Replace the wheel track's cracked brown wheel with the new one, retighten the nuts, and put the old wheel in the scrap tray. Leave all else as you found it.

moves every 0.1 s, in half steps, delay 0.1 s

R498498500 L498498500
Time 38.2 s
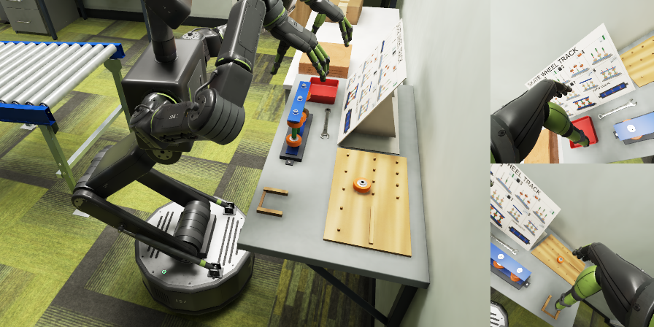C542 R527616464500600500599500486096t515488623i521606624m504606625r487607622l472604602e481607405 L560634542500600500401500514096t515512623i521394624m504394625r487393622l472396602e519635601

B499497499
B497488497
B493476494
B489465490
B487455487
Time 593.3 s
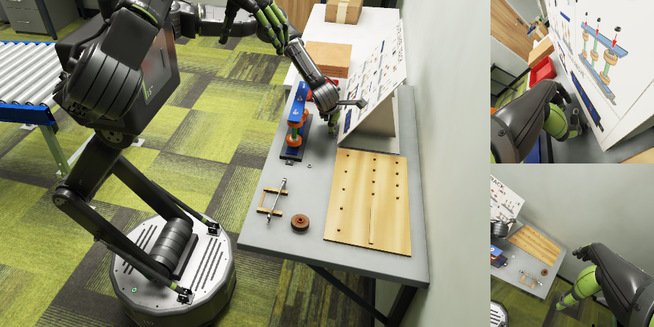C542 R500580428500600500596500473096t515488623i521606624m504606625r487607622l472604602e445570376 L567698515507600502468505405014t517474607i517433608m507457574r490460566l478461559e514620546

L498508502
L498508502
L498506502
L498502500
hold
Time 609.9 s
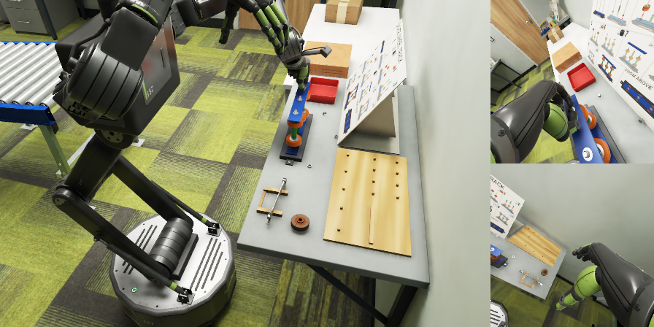C542 R500580428500600500596500473096t515488623i521606624m504606625r487607622l472604602e445570376 L541664525513599500472504404003t517467607i518442608m506456567r490459560l479460554e507593569

Lt500506500i499492500m500500501r500500501l500500501
Li499493500m500501504r500500502l500500502
Li499496500m500501505
Lm500500505r500500502l500500502
Lr500500502
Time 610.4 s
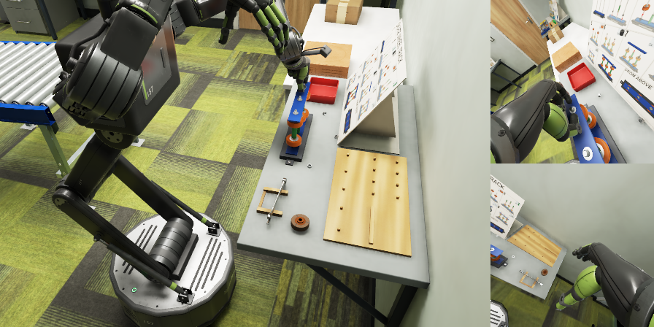C542 R500580428500600500596500473096t515488623i521606624m504606625r487607622l472604602e445570376 L541664525513599500472504404012t517473606i517434608m506457572r490459562l478460556e507593569

Ll500500502
L498492500m500500501r499500502
L500482500
L500472500r500500502l500501501
L500468500r500501501
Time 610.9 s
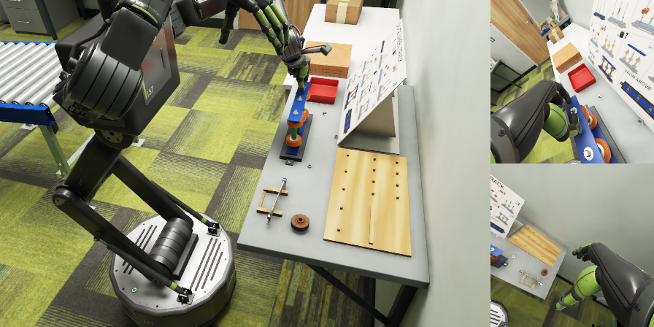C542 R500580428500600500596500473096t515488623i521606624m504606625r487607622l472604602e445570376 L541662525513599501472504404013t518473606i517433608m506456574r490459565l478460558e507593569

L498474500r500501501
L498486500l501500501
hold
Ll501500500
hold
hold
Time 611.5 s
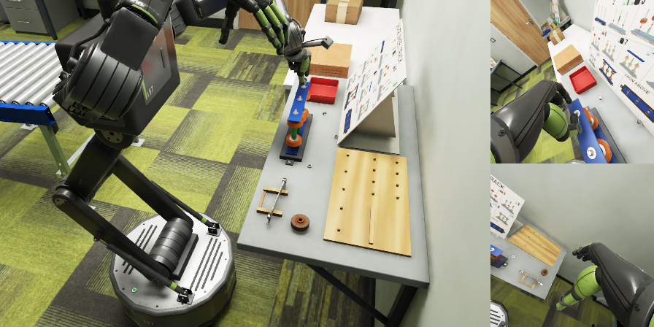C542 R500580428500600500596500473096t515488623i521606624m504606625r487607622l472604602e445570376 L542658525513599501472504404013t518473606i517433608m506456574r490460566l479461560e506591569

L531496475502498502500
L565496448503498507500
L579498436503498507500e529502411
L577504438503498507500
L564524446503498505500
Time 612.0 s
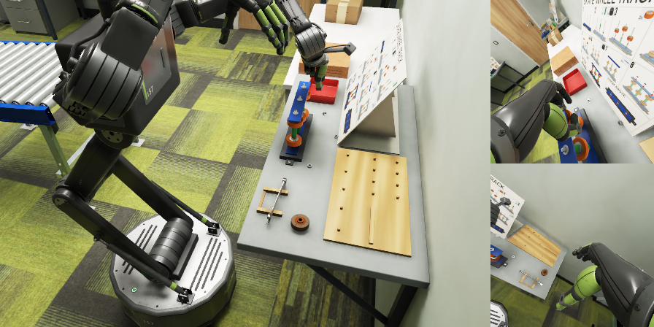C542 R500580428500600500596500473096t515488623i521606624m504606625r487607622l472604602e445570376 L555657515508600503473505404013t517473606i517433608m506456574r490460566l479461560e510591557

L548548457
L533566471500500500500
L521576481
L514580488e506546466
L510578491
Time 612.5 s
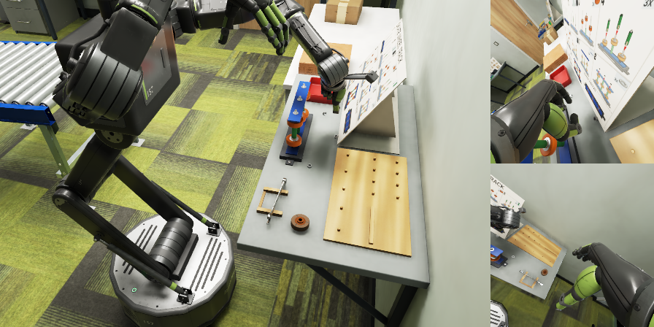C542 R500580428500600500596500473096t515488623i521606624m504606625r487607622l472604602e445570376 L566673505505600504474505404013t517473606i517433608m506456574r490460566l479461560e515602540

L503568496
L498564500
L498560502
L500556500
L500534500
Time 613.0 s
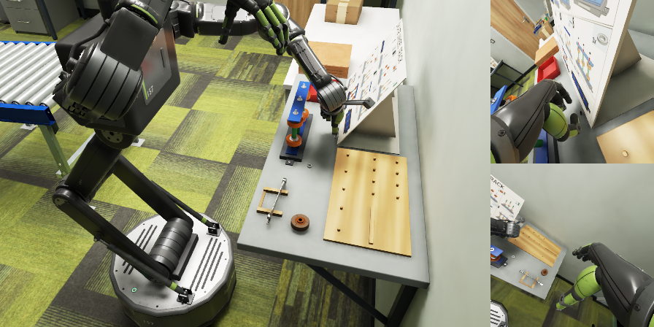C542 R500580428500600500596500473096t515488623i521606624m504606625r487607622l472604602e445570376 L567692505506600504474505404013t517473606i517433608m506456574r490460566l479461560e515613534

hold
hold
hold
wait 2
L500500502
L500506502
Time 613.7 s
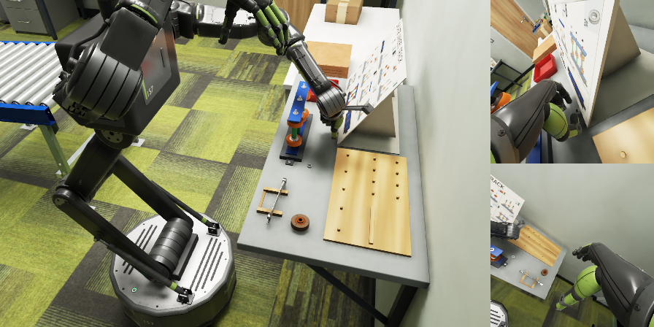C542 R500580428500600500596500473096t515488623i521606624m504606625r487607622l472604602e445570376 L567695504506600504474505404013t517473606i517433608m506456574r490460566l479461560e515616533

L500510502
L500510502
L500510502
L500510502
L500508502
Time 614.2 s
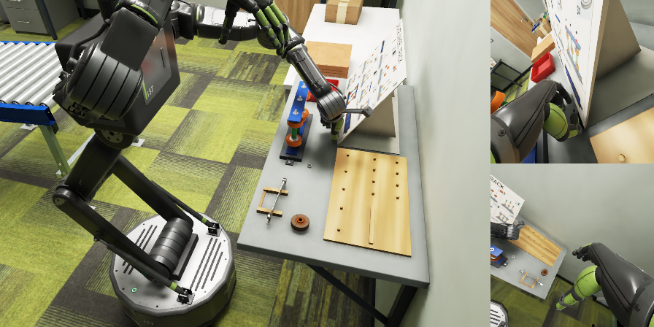C542 R500580428500600500596500473096t515488623i521606624m504606625r487607622l472604602e445570376 L567698505506600504474505404013t517473606i517433608m506456574r490460566l479461560e515618533

L498508500
L498508500
L498508502
L498506502e499498492
L498504502e499498494
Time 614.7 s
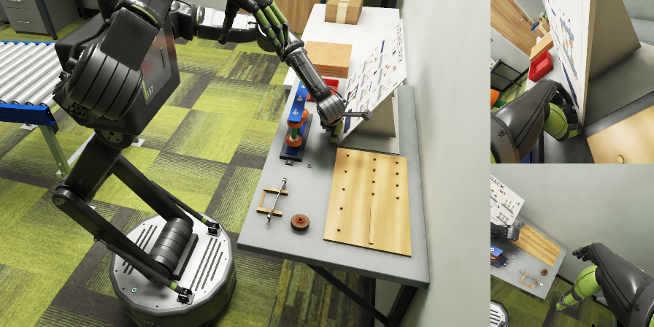C542 R500580428500600500596500473096t515488623i521606624m504606625r487607622l472604602e445570376 L567701505506600504474505404013t517473606i517433608m506456574r490460566l479461560e515620532

hold
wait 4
L499498504
hold
hold
hold
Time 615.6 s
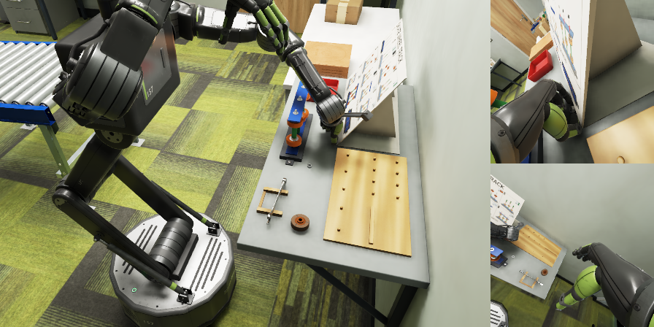C542 R500580428500600500596500473096t515488623i521606624m504606625r487607622l472604602e445570376 L567701505506600504473505404013t517473606i517433608m506456574r490460566l479461560e515620531

Lt501495500i501505500
hold
Lt500496500i500505500
Lt500498500i500505500
Li500505500
Lt500498500i500505500
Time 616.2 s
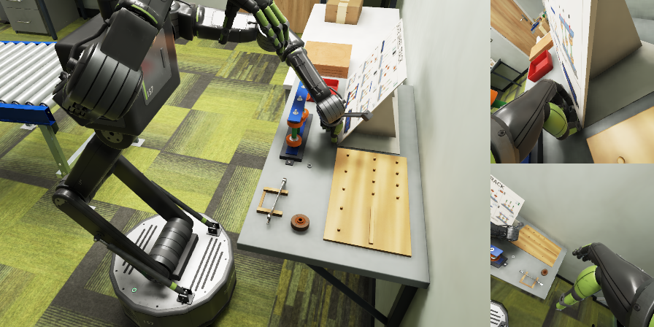C542 R500580428500600500596500473096t515488623i521606624m504606625r487607622l472604602e445570376 L567701505506600504474505404005t517468606i518440608m506456574r490460566l479461560e515620531

Lt500501499i500501499
Lt500500499i500501499m500500498r500499498l500500498
Lm500500497r500500497
Lt501497500i501503499m500500497r500500497l500500497
Lm500500497r500500497
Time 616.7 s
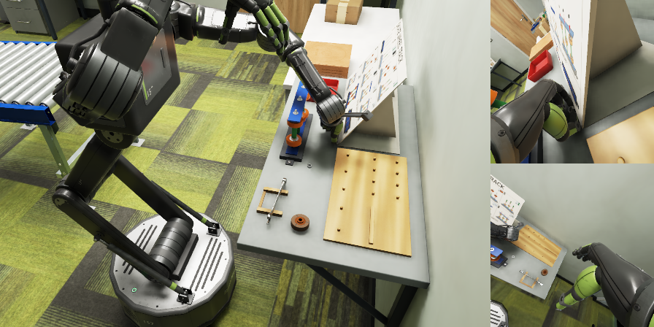C542 R500580428500600500596500473096t515488623i521606624m504606625r487607622l472604602e445570376 L567701505506600504474505404004t517468606i518441608m506456572r490460564l479461558e515620531

Lm500500497l500499498
Lt500498499i500503499r500499498
L493500503
L485500508
L480498513
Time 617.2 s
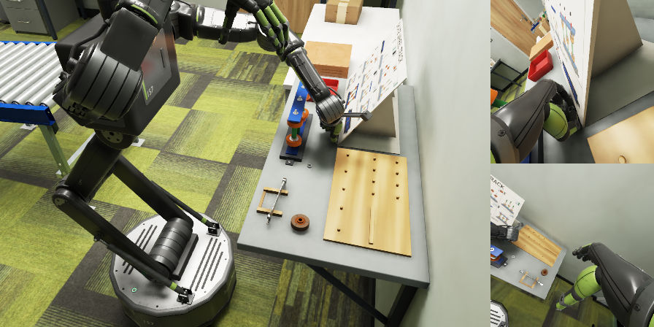C542 R500580428500600500596500473096t515488623i521606624m504606625r487607622l472604602e445570376 L567701505506600504473505404002t518467606i518442608m506456569r490459561l478460555e515620532

L477498515
L484498512
hold
Li500502499
L498498500t500500499i500501500
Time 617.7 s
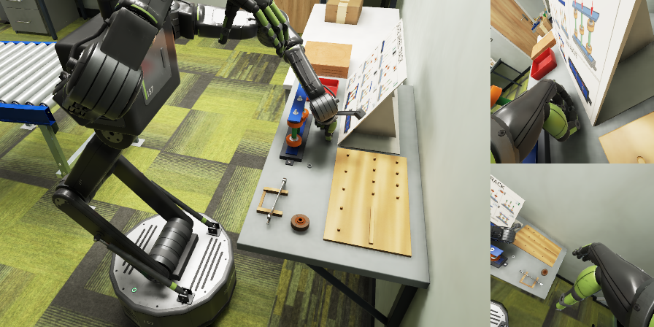C542 R500580428500600500596500473096t515488623i521606624m504606625r487607622l472604602e445570376 L563701508506600504473505404002t518467606i518442608m506456569r490459561l478460555e515618536

Lt500502500i500498500
Lt500505502i500496500
Lt500507502i499492500m500500501r500500501l500500501
Lt500506502m500500503r500500502l500500502
Lt499505501i499497500m500500504
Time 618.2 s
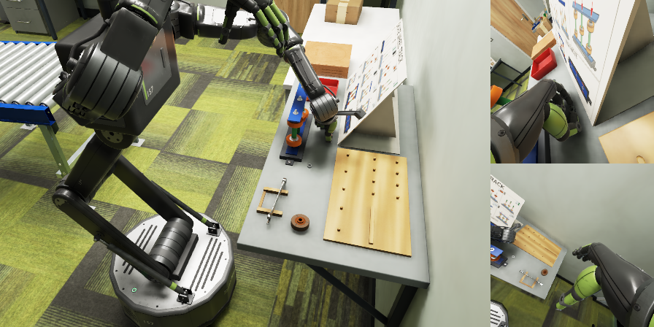C542 R500580428500600500596500473096t515488623i521606624m504606625r487607622l472604602e445570376 L563701507506600504474505404010t518471607i518436608m506456569r490459561l478460556e515618536

Lt499504500m500500504r500500502l500500502
Lr500500502
Lr500500502
Lm500500501r500500502
Ll501501501
Lr500501501
hold
Lt500501501
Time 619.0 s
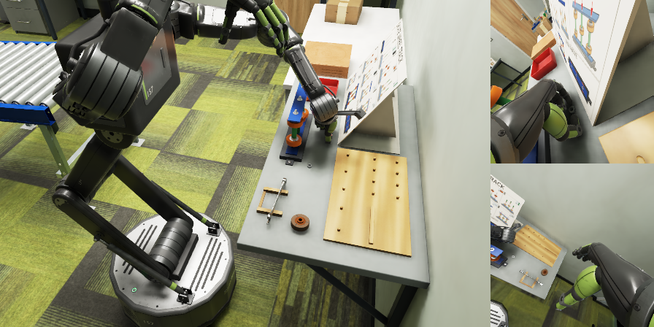C542 R500580428500600500596500473096t515488623i521606624m504606625r487607622l472604602e445570376 L563701507506600504474505404014t517474606i517434608m506457574r490460566l479461559e515618536

Lt500500501
hold
L498498502502506500500
L500498502504518503500
L499498504505528505500
L499498504505530507500
L500498502503524505500
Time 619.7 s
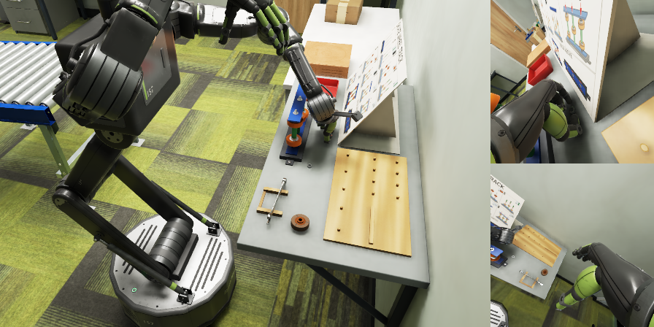C542 R500580428500600500596500473096t515488623i521606624m504606625r487607622l472604602e445570376 L563701508504600506460507409014t517474607i517434608m506457574r490460566l479461559e515617537

L500498502
hold
Lt499500500
hold
Lt500499500
hold
Lt501498499i501503498
Lt501491497i502510496m500500498r500499498l500500499
Lt502483493i503516492m500500497r500500497l500500497
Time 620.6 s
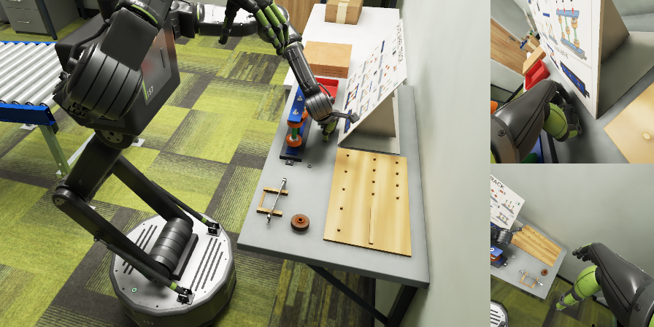C542 R500580428500600500596500473096t515488623i521606624m504606625r487607622l472604602e445570376 L563701508503600506453507412012t517473606i517435608m506457574r490460566l479461559e515616539

Lt502481491i503517491m500500497r500500497l501500497
Lt501486494i502512494m500500497r500500497
L498500502t501491496i501508497m500500497r500500497l501499498
L498502502t500496498i500504498m500500497r500500497l500500498
Lt500500499i500501500m500500497r500500497l500500498
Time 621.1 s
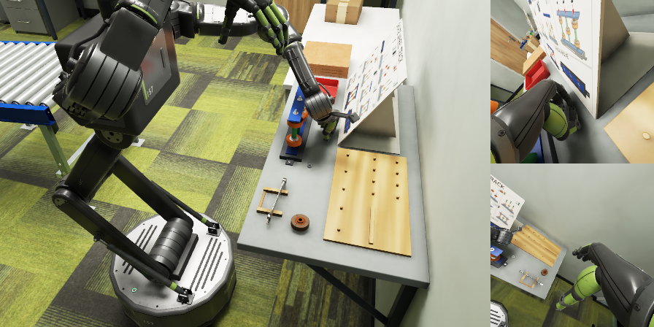C542 R500580428500600500596500473096t515488623i521606624m504606625r487607622l472604602e445570376 L563701508503600506453507412002t518466605i518441606m507457569r490460562l479460556e515616539

Lt500502500i500500501m500500497r500500497l500500498
Lt500503501m500500497r500499498l500499498
Lt500500501i500501500m500499499r500498500l500499500
Lt500500501i500498500m500500502l500500501
L498500500i500501500m500500503r500500503l500500503
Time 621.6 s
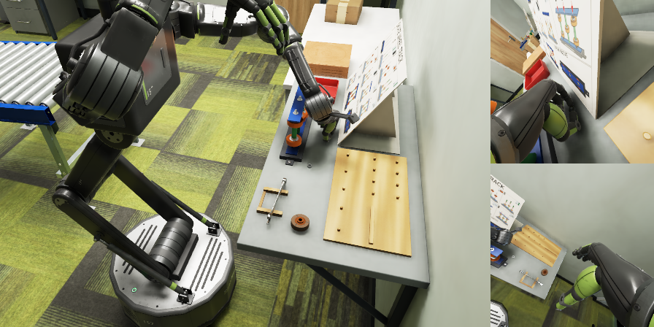C542 R500580428500600500596500473096t515488623i521606624m504606625r487607622l472604602e445570376 L563701508503600506453507412004t518468605i518441607m507456565r490459558l479459553e515616539

Li500501500m500500504l500501503
Li500498501m500500503r500501503
Li500500501m500500503l501501502
Li500501500r500500502
Lt500498500i500504499
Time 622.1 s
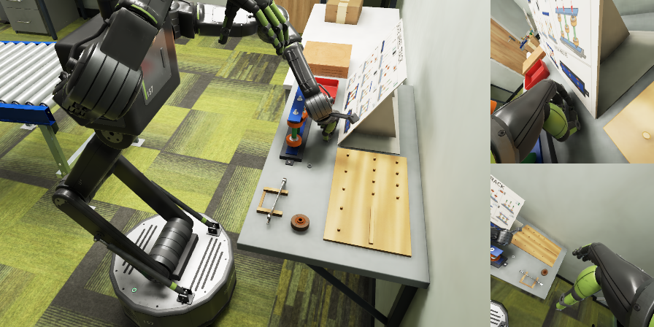C542 R500580428500600500596500473096t515488623i521606624m504606625r487607622l472604602e445570376 L563701508503600506453507412004t518467605i518440608m507456571r491459562l479461557e515617539

Lt501496499i501505498m500500499r499500499l500499499
Lt500495498i501506497m500500497r499500497l500500498
L500500502l500500498
L500502502t501494498m500500497r500500497l501499498
Lm500500497r500499497l501499498
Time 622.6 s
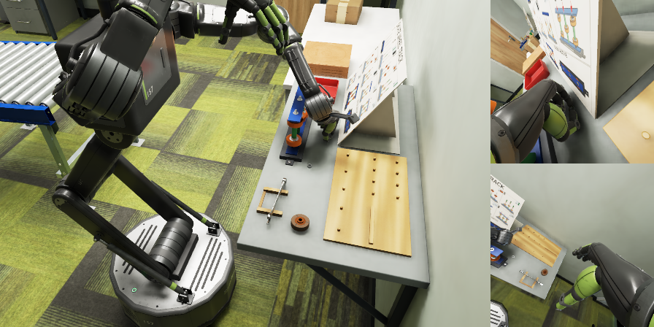C542 R500580428500600500596500473096t515488623i521606624m504606625r487607622l472604602e445570376 L563702508503600506453507412002t517466605i518442607m507456568r490459561l479461555e515617539

Lm500500497l500499498
Lm500500497r500499497l500500498
hold
L498500502m500499498r500499498l500499498
hold
hold
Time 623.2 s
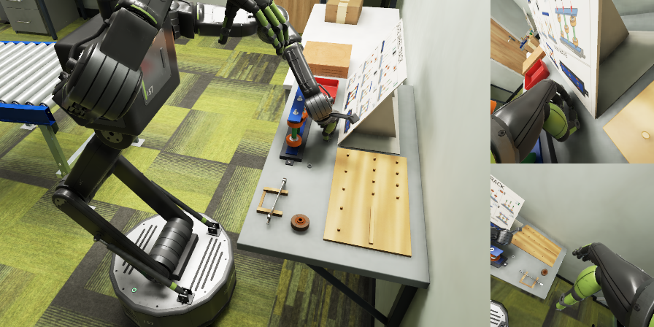C542 R500580428500600500596500473096t515488623i521606624m504606625r487607622l472604602e445570376 L563702508503600506453507412002t518466605i518441607m507456564r490458557l478459552e515617539

L498492502
L498486502
L500478502
L498474502
L498470500
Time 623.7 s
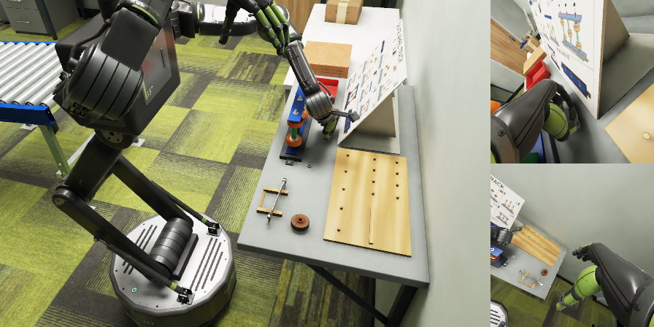C542 R500580428500600500596500473096t515488623i521606624m504606625r487607622l472604602e445570376 L563699508503600506453507412002t518466606i518441607m507455563r490458556l478458551e515615540

L498472500
L498482502
hold
hold
hold
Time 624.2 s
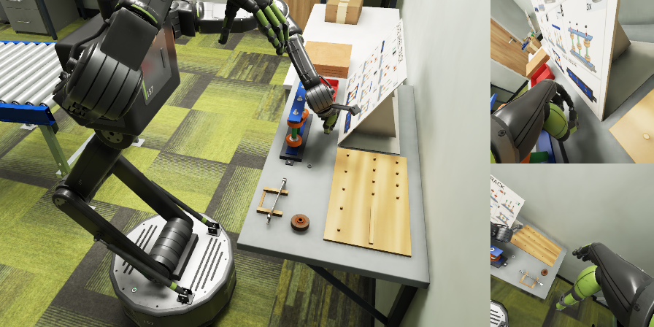C542 R500580428500600500596500473096t515488623i521606624m504606625r487607622l472604602e445570376 L563694508503600506453507412002t518466606i518441607m507455563r490458556l478458551e515612541

hold
L498460500
L498424500e498452512
L498406500
L498410500
L500412500
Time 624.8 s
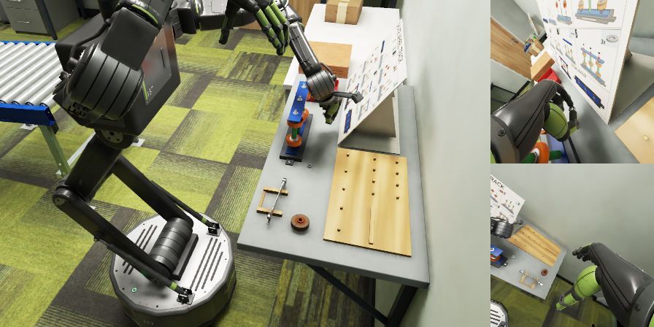C542 R500580428500600500596500473096t515488623i521606624m504606625r487607622l472604602e445570376 L563682508503600506453507412002t518466606i518441607m507455563r490458556l478458551e515604544

L498412500
L492414501500498500500e490454509
L479420503500494500500e490458509
L455448501498478502500e493474503
L434478497496462501500e495478493
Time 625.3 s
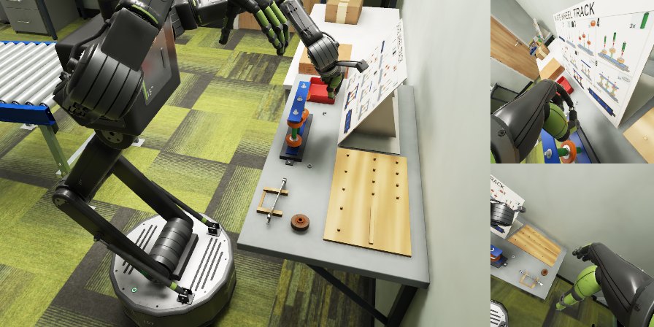C542 R500580428500600500596500473096t515488623i521606624m504606625r487607622l472604602e445570376 L561659508503600506454507411002t518466606i518441607m507455563r490458556l478458551e513593547

L424496496496456501500e494474485
L421498497498456502500e492468487
L423504500498460502500e490466486
L431510501496464501500e493476491
L453520502498478502500
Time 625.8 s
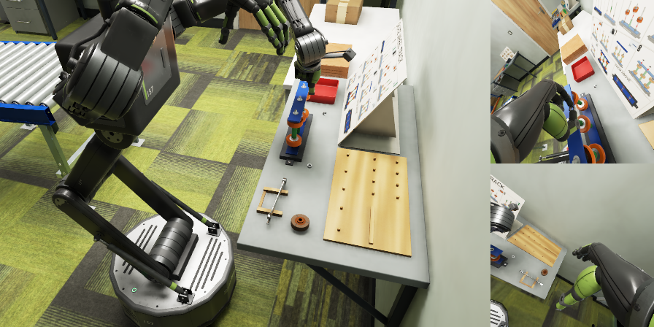C542 R500580428500600500596500473096t515488623i521606624m504606625r487607622l472604602e445570376 L542657507501600503489503401002t518466606i518442607m507455563r490458556l478458551e511585545

L473526502
L489520502500498502500
hold
hold
L496498501
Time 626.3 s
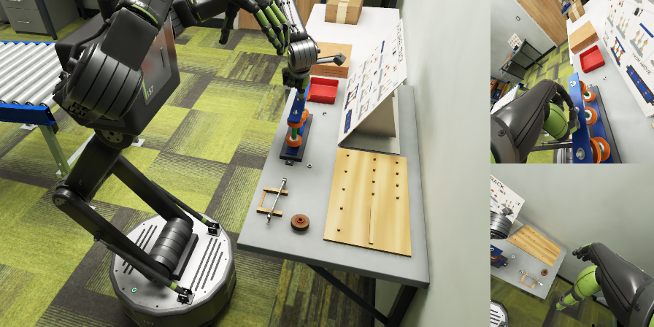C542 R500580428500600500596500473096t515488623i521606624m504606625r487607622l472604602e445570376 L536661507500600502499502400002t518466606i518442607m507455563r490458556l478458551e511585545

hold
hold
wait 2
L498500502
L495502503
L495504503
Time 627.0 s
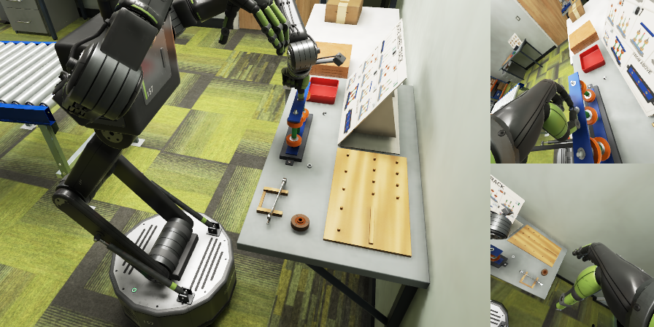C542 R500580428500600500596500473096t515488623i521606624m504606625r487607622l472604602e445570376 L535661507500600502499502400002t518466606i518442607m507455563r490458556l478458551e511585545

hold
L498502502
hold
L498500502
L496502501
